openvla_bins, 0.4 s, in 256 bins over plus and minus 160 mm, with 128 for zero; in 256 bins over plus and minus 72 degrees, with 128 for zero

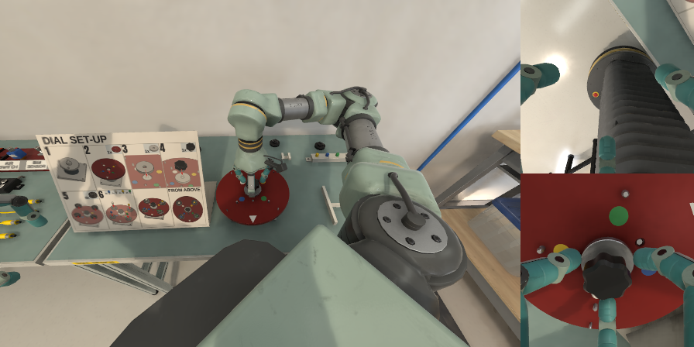R -24 31 545, 0 68 73, -87 36 -34, 53, tips 0 -35 146, 30 17 146, -30 17 146. L -417 127 279, 0 68 73, 16 -72 67, 94, tips 0 55 147, 48 -27 147, -48 -27 146. Base. Camera 532, 0 -68 -73

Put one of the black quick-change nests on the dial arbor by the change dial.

133 98 120 128 127 127 134 128 121 128 134 132 128 122 131 128 128 128 128 128 128 128 169 128 128 128 128 128 128 128 128 128 128 128 128
